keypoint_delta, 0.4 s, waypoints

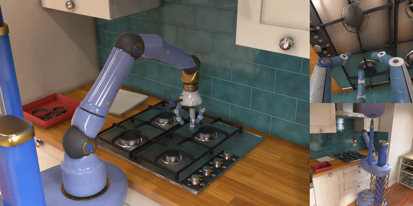R 120 771 1457, 0 100 0, -7 0 100, 54, tips 0 -35 146, 31 18 146, -30 18 146. Base. Camera 882, -1 42 91, 100 3 0

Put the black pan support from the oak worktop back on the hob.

R463431469501500492499500511t500493500i505503500m494502500 B500499500
